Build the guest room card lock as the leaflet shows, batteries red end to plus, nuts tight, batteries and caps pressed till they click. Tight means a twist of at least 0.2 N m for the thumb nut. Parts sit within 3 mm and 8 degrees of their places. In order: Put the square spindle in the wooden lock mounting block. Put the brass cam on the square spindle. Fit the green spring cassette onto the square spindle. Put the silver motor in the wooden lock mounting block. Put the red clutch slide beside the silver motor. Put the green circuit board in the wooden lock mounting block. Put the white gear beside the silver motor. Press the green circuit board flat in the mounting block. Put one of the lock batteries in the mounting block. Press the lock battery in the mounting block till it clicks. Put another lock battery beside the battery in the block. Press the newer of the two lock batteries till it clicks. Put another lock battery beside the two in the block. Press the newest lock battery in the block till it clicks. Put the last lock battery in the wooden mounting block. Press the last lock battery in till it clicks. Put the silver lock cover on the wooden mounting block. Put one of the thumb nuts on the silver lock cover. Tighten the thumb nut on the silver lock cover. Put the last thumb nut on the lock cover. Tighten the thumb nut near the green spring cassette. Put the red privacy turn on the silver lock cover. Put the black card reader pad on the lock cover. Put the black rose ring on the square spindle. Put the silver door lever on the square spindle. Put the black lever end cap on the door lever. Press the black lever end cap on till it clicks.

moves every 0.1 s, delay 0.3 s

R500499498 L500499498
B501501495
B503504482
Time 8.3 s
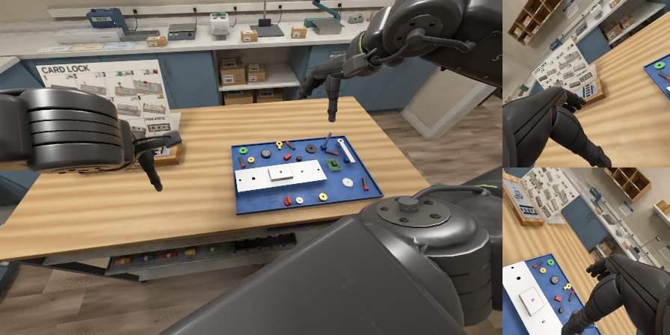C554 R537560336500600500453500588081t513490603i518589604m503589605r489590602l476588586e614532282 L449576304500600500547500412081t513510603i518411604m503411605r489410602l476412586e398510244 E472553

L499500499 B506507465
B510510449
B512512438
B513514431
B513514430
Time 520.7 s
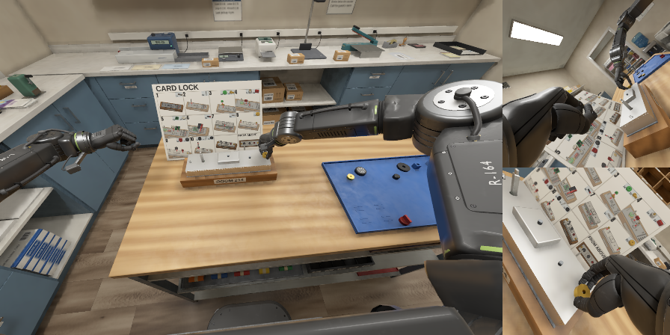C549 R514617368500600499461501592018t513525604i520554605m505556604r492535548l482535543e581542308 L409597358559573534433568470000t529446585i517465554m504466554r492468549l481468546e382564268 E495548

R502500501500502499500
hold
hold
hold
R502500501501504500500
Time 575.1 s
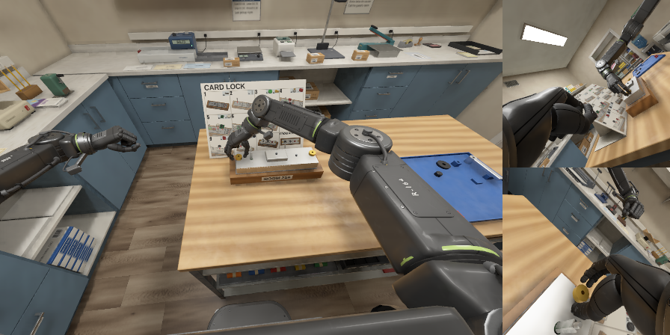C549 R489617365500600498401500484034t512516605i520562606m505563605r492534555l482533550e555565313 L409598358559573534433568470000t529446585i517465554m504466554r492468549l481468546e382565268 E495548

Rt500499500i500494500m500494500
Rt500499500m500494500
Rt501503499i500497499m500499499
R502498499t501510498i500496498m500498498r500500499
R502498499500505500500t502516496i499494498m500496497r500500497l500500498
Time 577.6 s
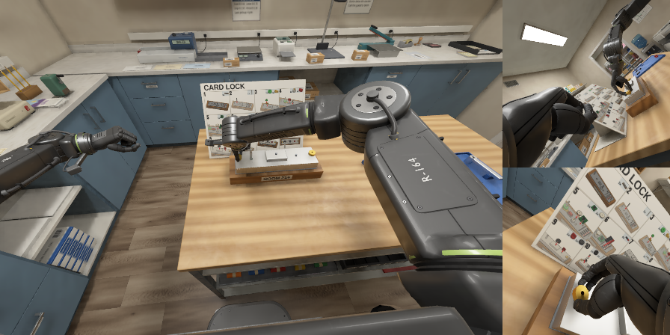C549 R488616365499600499514501599019t512522604i520554606m505554605r491536547l482535543e552544313 L409598358559573534433568470000t529446585i517465554m504466554r492468549l481468546e382564268 E495548

R500498498500502500500
hold
hold
Rt502510498i499494498m500494498
Rt501503499i499498499m500498499
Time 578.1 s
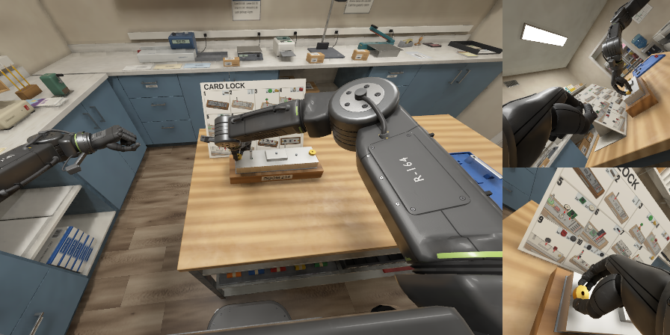C549 R488616365499600500528500596019t514522604i520554606m505555606r491536547l482535543e547543313 L409598358559573534433568470000t529446585i517465554m504466554r492468549l481468546e382564268 E495548

Rt500499500i500501500m500501500
Rt500499500i500502500
Rt500498500i500502500m500502500
Rt500497500i500502500m500502500
Rt500494500i500507500m500506499r500499501l500500501
Rt500496500i500507500m500506499r500498503
Rt499498500m500504499r500499505l500498504
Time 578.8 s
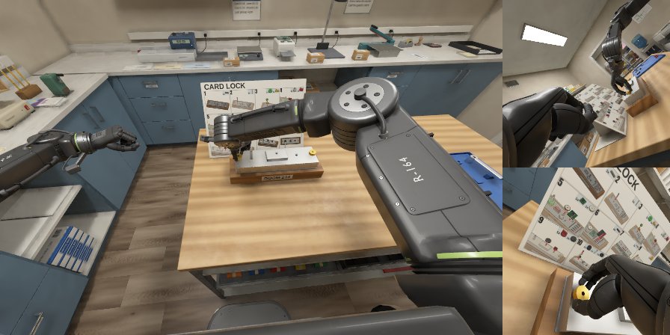C549 R488615365499600500529500596023t514521604i520555606m505557606r491536547l482535543e547543313 L409598358559573534433568470000t529446585i517465554m504466554r492468549l481468546e382564268 E495548

Ri500502500m500501500l500499503
Rr500500502l501499505
R502499499r500501503
R502499499500498500500l501499502
R502499499500489500500i500499500r500500502l500500501
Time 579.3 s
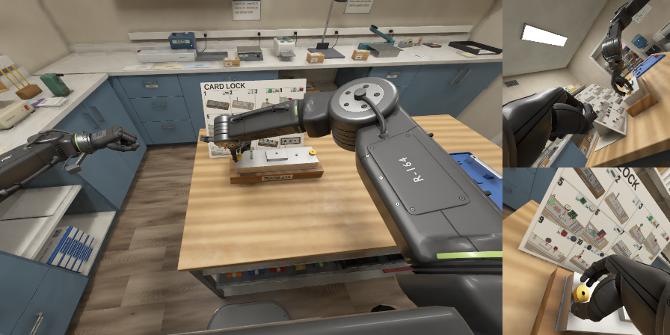C549 R488615365500600500529501596034t513516604i520563606m505563605r491534551l481534546e547543313 L409598358559573534433568470000t529446585i517465554m504466554r492468549l481468546e382564268 E495548

R502499498500477500500r500500501l500500501
R502499499500461501500l500500501e535508502
R502499499500450501500r500500501
R503500499500443501500
R503500499500440501500r500499501
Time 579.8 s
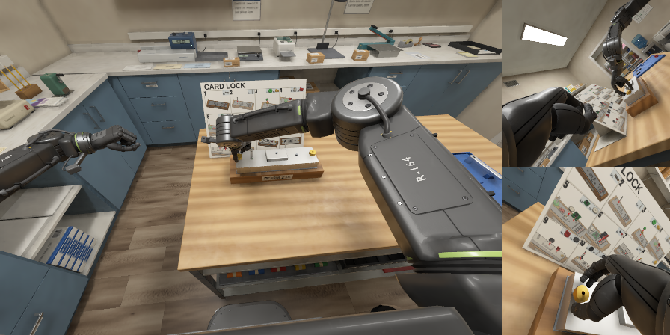C549 R488615365500600499519501598034t513516604i520562606m505563605r491534554l482533549e550543313 L409598358559573534433568470000t529446585i517465554m504466554r492468549l481468546e382564268 E495548

R502500499500439501500
R502498500500439502500
R501498500501439502500
R501498501501439503500
R501499500500439503500
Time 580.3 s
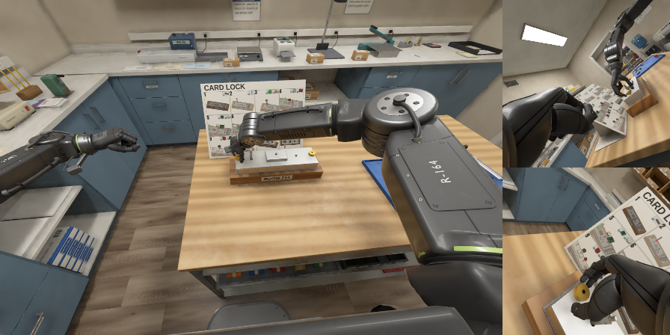C549 R489617365501600498446503584034t513516604i520562606m505563605r491534555l482533550e564547313 L409598358559573534433568470000t529446585i517465554m504466554r492468549l481468546e382565268 E495548

R500499499499440503500
R500499498499450503500
R500499498500462503500e463510502
R501499498500477502500
hold
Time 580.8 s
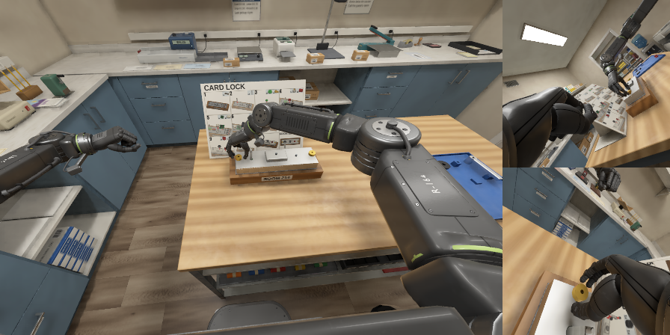C549 R489616366502600499401502516034t513516604i520562606m505563605r491534556l482533550e564562313 L409598358559573534433568470000t529446585i517465554m504466554r492468549l481468546e382565268 E495548

hold
hold
hold
hold
Rt500505500i500494500m500495500
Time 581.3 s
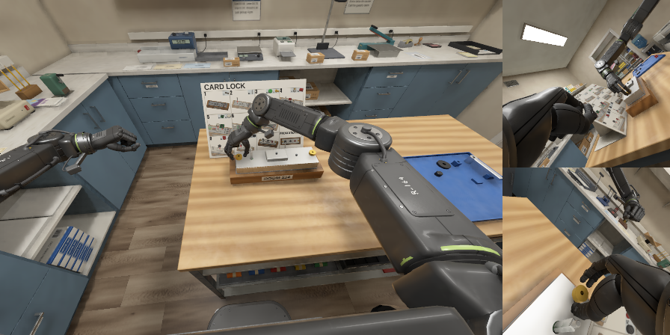C549 R489616365499600498402499481034t513516604i520562606m505563605r491534556l482533550e555563314 L409598358559573534433568470000t529446585i517465554m504466554r492468549l481468546e382564268 E495548

hold
Ri499493500m500495500
Rt500504500i499493500m500495500
Rt500504500i500493500m500495500
Rt500499500i500498499m500495500
R501500498501505500500t500503499i500495498m500499499
